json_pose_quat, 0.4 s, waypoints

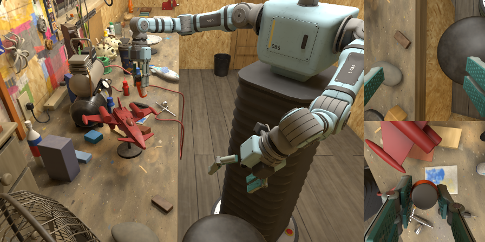R 369 -484 191, 22 19 -96, 37 -93 -10, 33. L 554 123 200, 11 -50 -86, -65 62 -44, 103. Camera 976 361 687, -59 -58 -56, -70 71 1
{"right": {"position": [0.369, -0.484, 0.191], "rotation": [0.074, -0.973, -0.178, -0.128], "gripper": 0.033}, "left": {"position": [0.554, 0.123, 0.200], "rotation": [0.040, 0.347, -0.900, 0.260], "gripper": 0.103}}

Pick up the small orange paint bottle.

{"right": {"position": [0.406, -0.396, 0.233], "rotation": [0.117, -0.924, -0.317, -0.177], "gripper": 0.000}, "left": {"position": [0.552, 0.092, 0.196], "rotation": [0.087, 0.441, -0.820, 0.355], "gripper": 0.097}}
